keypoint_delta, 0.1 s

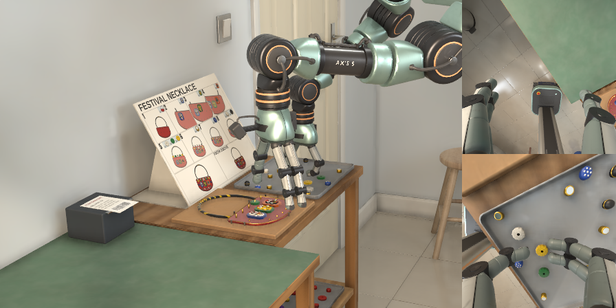R 167 664 1970, -1 100 0, -65 0 76, 24, tips 0 -21 129, 12 20 130, -12 20 131. L 59 455 1287, 0 100 0, -41 0 91, 126, tips 0 75 145, 12 -74 147, -12 -74 147. Base. Camera 699, -1 29 96, 100 4 0

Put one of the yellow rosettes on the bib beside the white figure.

R514510516502500496497500503t500500500i500500500m500500500 L500500499 B500500500
